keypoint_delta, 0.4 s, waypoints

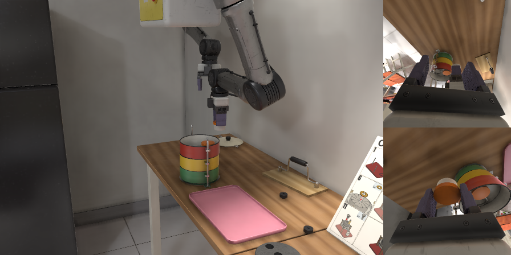R 108 364 1373, 1 100 0, 11 0 -99, 50. L 73 257 1532, -3 99 -14, 98 0 -22, 70. Base. Camera 562, 0 27 96, 100 1 0

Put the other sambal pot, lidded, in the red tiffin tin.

R384496384488500487510499511 L500500500500500500500500500
